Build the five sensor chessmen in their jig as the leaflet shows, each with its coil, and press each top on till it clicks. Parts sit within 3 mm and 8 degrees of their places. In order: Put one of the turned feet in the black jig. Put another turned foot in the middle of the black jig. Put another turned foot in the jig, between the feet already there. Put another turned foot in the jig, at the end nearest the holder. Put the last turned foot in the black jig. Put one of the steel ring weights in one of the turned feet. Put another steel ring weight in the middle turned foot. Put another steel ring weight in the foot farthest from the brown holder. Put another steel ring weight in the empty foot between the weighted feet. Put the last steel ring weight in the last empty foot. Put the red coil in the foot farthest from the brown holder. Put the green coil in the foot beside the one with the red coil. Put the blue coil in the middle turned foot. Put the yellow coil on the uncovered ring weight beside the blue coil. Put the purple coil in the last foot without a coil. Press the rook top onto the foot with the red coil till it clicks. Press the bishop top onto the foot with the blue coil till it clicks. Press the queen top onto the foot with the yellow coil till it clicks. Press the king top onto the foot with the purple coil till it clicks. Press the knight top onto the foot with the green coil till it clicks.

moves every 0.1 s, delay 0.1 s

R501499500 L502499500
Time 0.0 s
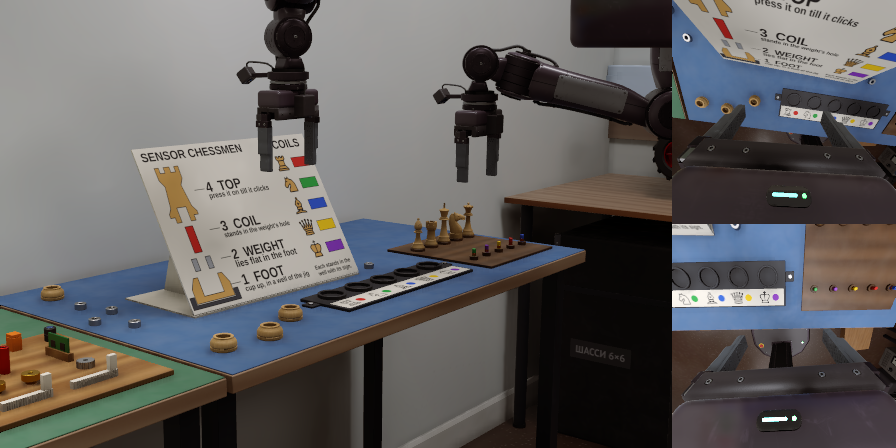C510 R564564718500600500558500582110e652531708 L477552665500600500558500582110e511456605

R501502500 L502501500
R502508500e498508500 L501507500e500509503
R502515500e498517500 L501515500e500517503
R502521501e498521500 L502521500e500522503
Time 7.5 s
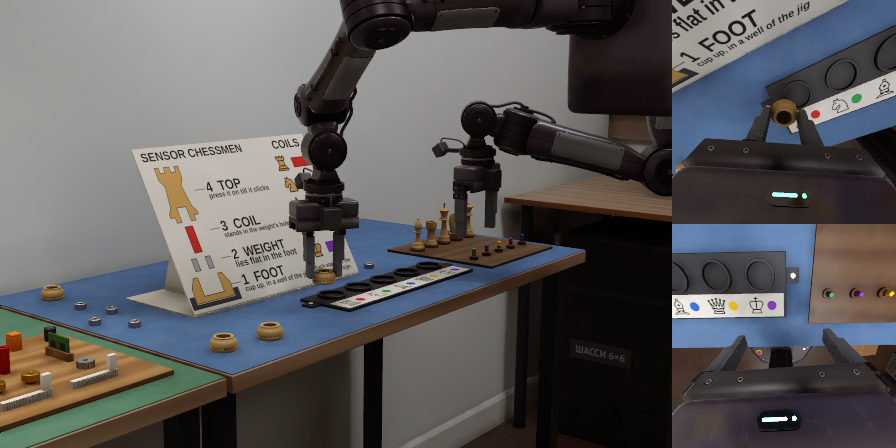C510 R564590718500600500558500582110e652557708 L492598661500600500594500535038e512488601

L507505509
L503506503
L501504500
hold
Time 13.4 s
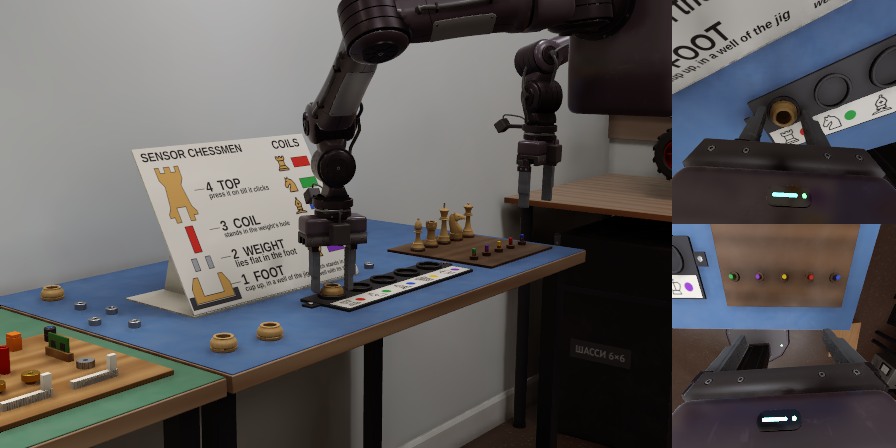C510 R600580748499600500556500583110e659484783 L495606665499600500594501535050e511493606

hold
hold
hold
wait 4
L501491499
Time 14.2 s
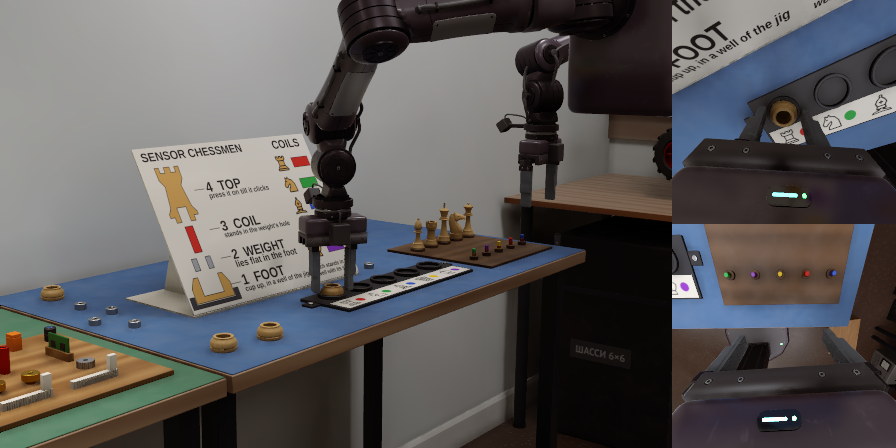C510 R600580749500600500557500582110e659483783 L495606665499600500594501535050e511493606

L500484498500500500503
L497484492
L494486483
R501499499 L489489470e503490480
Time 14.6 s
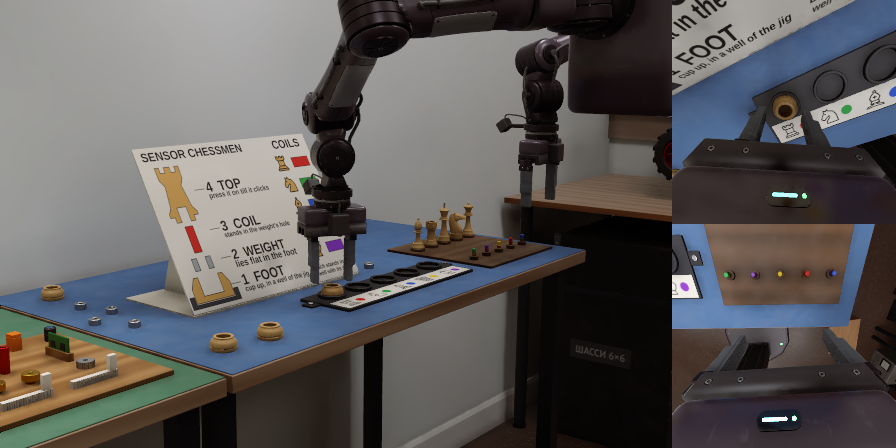C510 R600580749500600500557500582110e659483783 L494601664499600500594501535053e511491604

L485492460
L483495456
L482497455
L481498455
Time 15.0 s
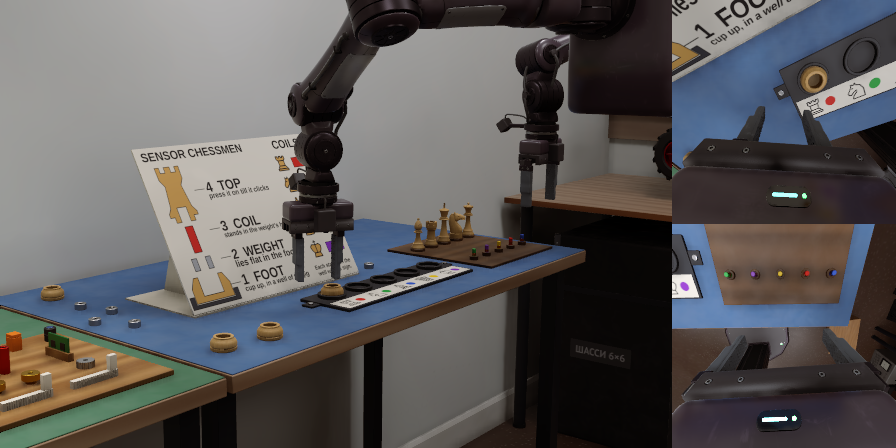C510 R600580748500600500557500582110e659483783 L488597648499600500594500535053e514487591

L481499455
L482499455
L483499456e506497486
L484501459
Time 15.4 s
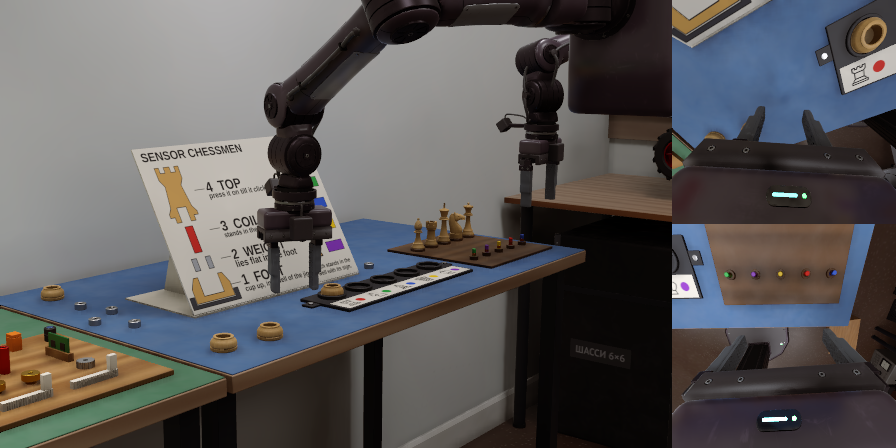C510 R600580748500600500557500582110e659483783 L479597628500600500594500535053e520486580

L486501464
L490503472
L493505481
L497507490
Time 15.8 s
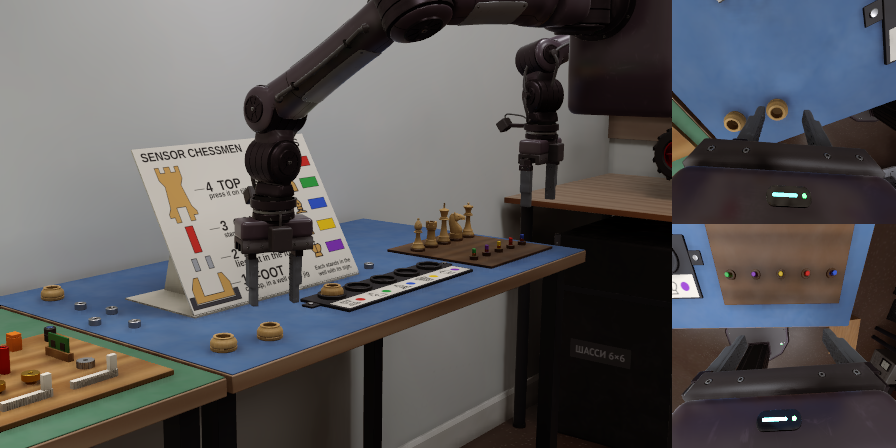C510 R600580748500600500557500582110e659483783 L473598612500600500594500535053e523486575

L500506497
L501503501
hold
L502499500
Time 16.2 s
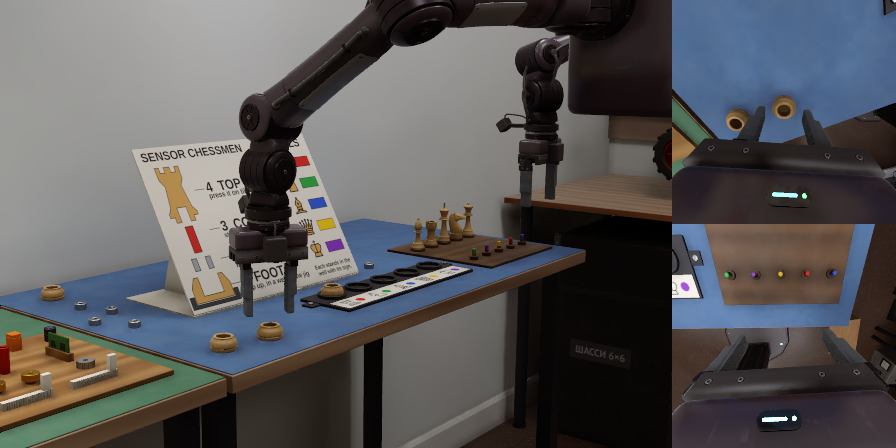C510 R600580748500600500557500582110e659483783 L472601609500600500594500535053e522487576

hold
hold
hold
L502505499
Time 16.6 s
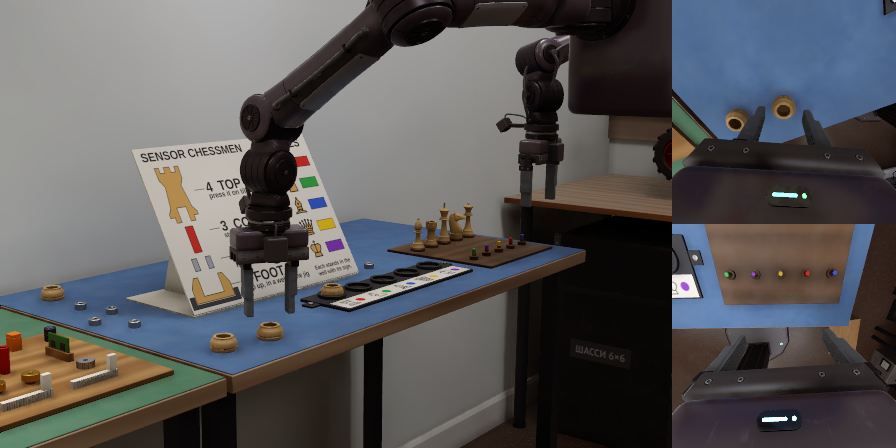C510 R600580748500600500557500582110e659483783 L472601609499600500594501535053e522487576

L503512498
L502514498
L501512500500500500460
L501507500500500500460
